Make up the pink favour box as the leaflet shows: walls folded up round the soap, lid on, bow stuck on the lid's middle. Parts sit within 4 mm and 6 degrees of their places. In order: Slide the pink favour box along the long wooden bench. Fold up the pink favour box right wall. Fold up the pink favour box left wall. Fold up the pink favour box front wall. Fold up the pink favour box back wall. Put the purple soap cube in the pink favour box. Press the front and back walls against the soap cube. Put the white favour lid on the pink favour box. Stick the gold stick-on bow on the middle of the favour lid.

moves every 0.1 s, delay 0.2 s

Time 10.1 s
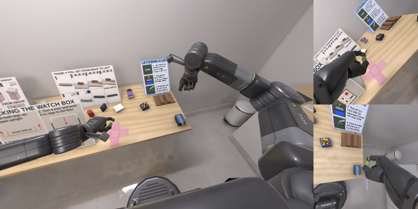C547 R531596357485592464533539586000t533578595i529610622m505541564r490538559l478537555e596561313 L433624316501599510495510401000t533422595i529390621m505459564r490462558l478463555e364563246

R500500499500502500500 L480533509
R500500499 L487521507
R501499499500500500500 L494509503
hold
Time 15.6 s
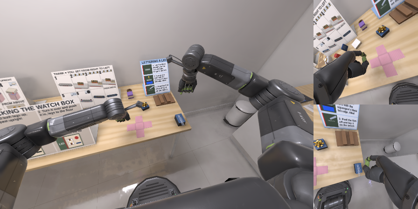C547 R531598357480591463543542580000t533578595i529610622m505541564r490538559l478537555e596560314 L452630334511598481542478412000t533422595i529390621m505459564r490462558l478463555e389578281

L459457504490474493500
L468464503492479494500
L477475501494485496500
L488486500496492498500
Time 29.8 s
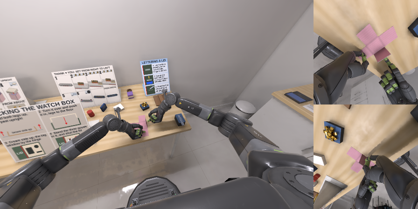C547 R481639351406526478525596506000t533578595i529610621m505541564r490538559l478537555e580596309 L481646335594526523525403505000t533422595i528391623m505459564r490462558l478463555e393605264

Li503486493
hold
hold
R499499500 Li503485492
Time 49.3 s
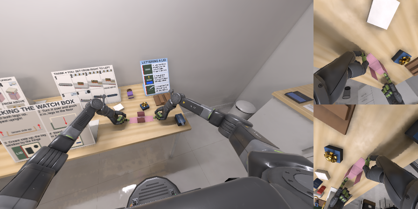C547 R490647363404526488526596503000t533578595i529607622m505541564r490538559l478537555e580598308 L449647358596526512526404503000t533422595i528393623m505459564r490462558l478463555e400602274

R495483498 L506484500e497495501
R496483498 L505484499e496494501
R496487498i500498501 L505487498
Ri500497501
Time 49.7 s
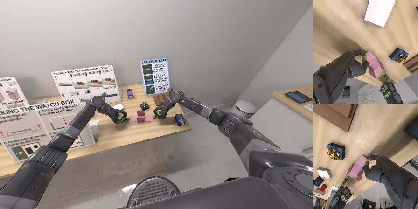C547 R488643362404527488527596503000t533578595i529615619m505541564r490538559l478537555e580596308 L451643358596527512527404503000t533422595i530385619m505459564r490462558l478463555e400601274

R498496499 Li499504502
R499498499i500496502 Li499505502
Ri500496502 Li499506502
Ri500495502 L502498499i499507503
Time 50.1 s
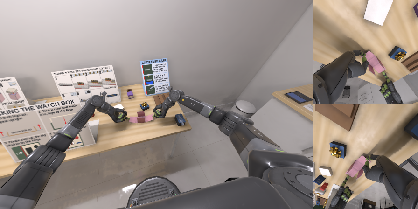C547 R487641362404527488527596503000t533578595i529614619m505541564r490538559l478537555e580595309 L452641358596527512527404503000t533422595i530385619m505459564r490462558l478463555e399600274

Ri499493503 Li499507503
Ri499493503
Ri499493503 Li499506502
Ri499493503 Li499506502
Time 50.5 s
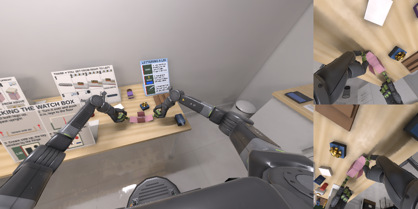C547 R487640362405527488527596503000t533578595i529613620m505541564r490538559l478537555e580595309 L452641358595527512527404503000t533422595i529389621m505459564r490462558l478463555e399600274

Ri499493502
hold
R497499498500500502500
Ri499496501
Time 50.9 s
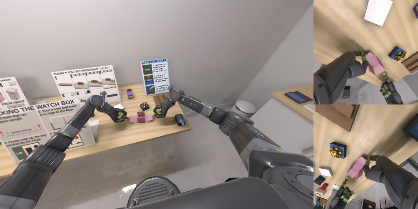C547 R488640362405528488527596503000t533578595i529609622m505541564r490538559l478537555e580595309 L451641358595527512527404503000t533422595i529391622m505459564r490462558l478463555e399600274

hold
hold
Ri499499501
hold
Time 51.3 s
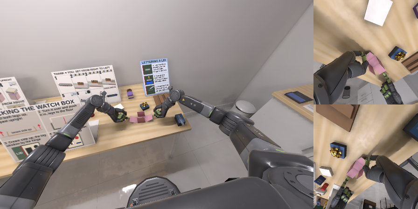C547 R488640362404527489527596503000t533578595i529607622m505541564r490538559l478537555e580595309 L451641358595528512527404503000t533422595i529391622m505459564r490462558l478463555e399600274

R497499498 L504498499i500504501
R496497498i499498501 L505496500i500503501
R495495498 L506495500
R495495498 L506495500
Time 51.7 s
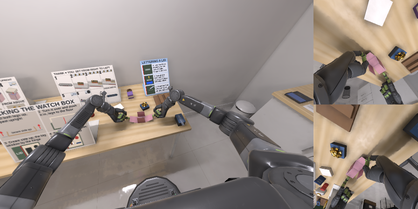C547 R488640362404527489527596503000t533578595i528610622m505541564r490538559l478537555e580595309 L451641358595528512527404503000t533422595i529391622m505459564r490462558l478463555e399600274

L504498499
R499501498i500497501 L501501499
R502505498 L498506498i500502501
R505509499 L496509498
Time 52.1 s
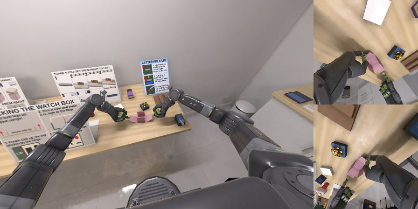C547 R487639363404527489527596503000t533578595i528610622m505541564r490538559l478537555e580595309 L452639358595528512527404503000t533422595i528391622m505459564r490462558l478463555e399600275

R506510499i500497501 L495510498i500501500
R507510500 L494509498
R507508500i500498500 L493507498
R506504500i500501499 L494504498i500499500
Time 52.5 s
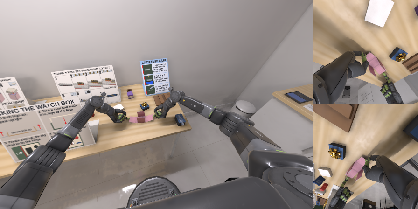C547 R489642362404526488526596503000t533578595i528608622m505541564r490538559l478537555e581596308 L450643358596527512526404503000t533422595i529392622m505459564r490462558l478463555e399600274

R504501499i500503499 L496502499i500498499
L498501499
hold
Li500499500
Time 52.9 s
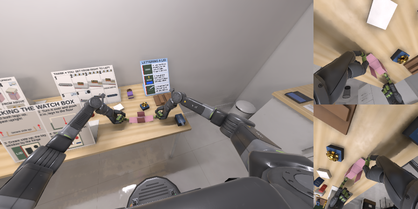C547 R491644362404526488526597503000t533578595i528609621m505541564r490538559l478537555e581597307 L448645357596526512526403503000t533422595i529391622m505459564r490462558l478463555e399601273

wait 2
R498499498 L502498499
R496498498 L504497499
R493497497 L506496499
R492494498 L508494500501501500500
R492490498500501500500 L508490500
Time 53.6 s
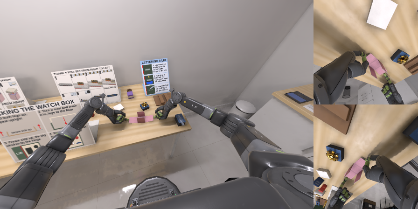C547 R490644362404526488526597503000t533578595i528610621m505541564r490538559l478537555e581597307 L449645357596526512526403503000t533422595i529390621m505459564r490462558l478463555e399601273

R492486499 L509485500
R489483498500500500500 L512482499500500499500
R487482497i500496501 L515481500i500504502
R483483496i500495502 L518483501i500505502
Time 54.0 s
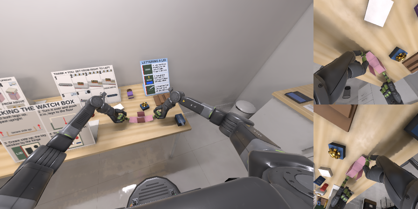C547 R488642362404526489526596503000t533578595i529613620m505541564r490538559l478537555e581596308 L451642358596527511527404502000t533422595i529387620m505459564r490462558l478463555e399600274

R481485496i500494502 L520486502i499506503
R479490496 L522491501i500506502
R480494496 L521495501
R488497498i501500500 L513497500i500501500
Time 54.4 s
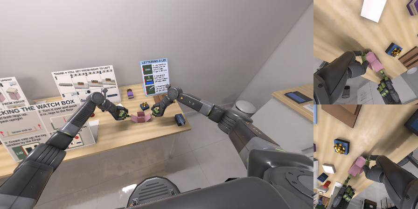C547 R483635362404528490527596503000t533578595i529608622m505541564r490538559l478537555e579594311 L456635359595527512527404502000t533422595i528391622m505459564r490462558l478463555e399599276

R498500498i501502500 L503498499i500498499
R510503500 L490502497i500497499
R520505501i500503499 L481506496i500496499
R525508502i500503499 L475509495i500495499
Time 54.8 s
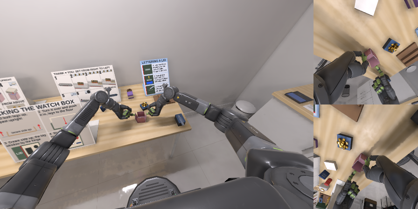C547 R478634361404527489527596503000t533578595i529606622m505541564r490538559l478537555e576594312 L461634359596526511526403502000t533422595i528396623m505459564r490462558l478463555e402600277

R525509502 L475509496i500495498
R520507501 L479505497i500497499
R516503500 L485502497
R509499500 L491500497
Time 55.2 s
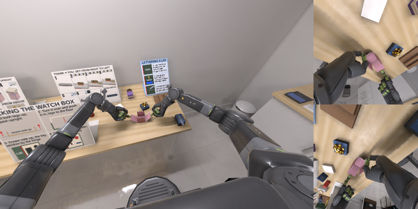C547 R486637362404526489526597503000t533578595i529610622m505541564r490538559l478537555e580594309 L453637358596526511526403502000t533422595i528391622m505459564r490462558l478463555e399600274

L496499498
hold
R500499499
hold
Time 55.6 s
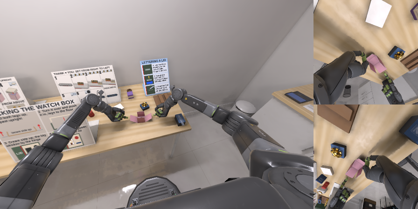C547 R490638362404526489526597503000t533578595i529610621m505541564r490538559l478537555e583594308 L448638357596526511525403502000t533422595i529390621m505459564r490462558l478463555e397600273

hold
L500496498500497499500
L499494496501494497500
R500499499 L500490493502489494500e487507481
R500500499 L502487490502485491500
R500501500 L508485489503483489500
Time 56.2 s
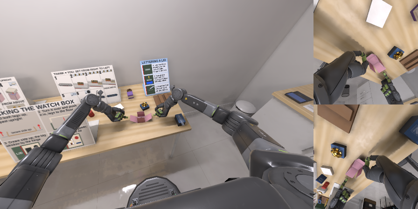C547 R490638362404526489526597503000t533578595i529610621m505541564r490538559l478537555e583594308 L449636357596524515524403503000t533422595i528390621m505459564r490462558l478463555e396600271

R500503501 L514487488504482489500
R499504502500499500500 L521489488505482489500
R500504502 L525491488505482489500
R500504502 L528492489506482489500
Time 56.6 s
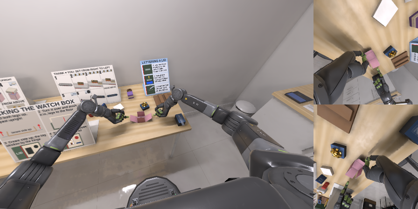C547 R490638363404526489526597503000t533578595i529610621m505541564r490538559l478537555e583594308 L451631354593512535511401503000t533422595i528390621m505459564r490462558l478463555e392605261

R500503501501499500500 L531493491506482489500
R499502500 L534496495506483490500
L534501498506486491500
R501500500 L526505500504490494500
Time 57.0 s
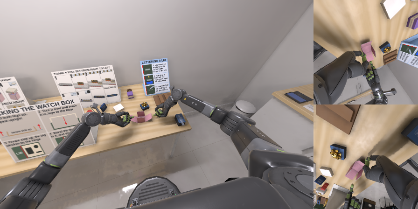C547 R490640364404526488526597503000t533578595i529610621m505541564r490538559l478537555e581595309 L461628352583496556498400497000t533422595i528390621m505459564r490462558l478463555e393612250

R500500500 L515507500502495497500
R499501499 L505509499501498499500
R495502498 L501511499
R491502498 L499508498
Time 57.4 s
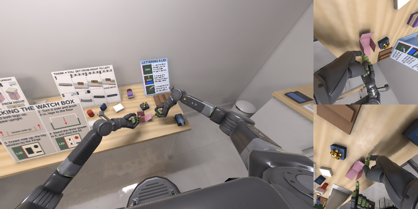C547 R490641364404526487526597504000t533578595i529610621m505541564r490538559l478537555e581595309 L470629352573486567490401491000t533422595i528390621m505459564r490462558l478463555e401620247

R486499498 L499504499
R481494497
R476489496 L500502499
R473489496
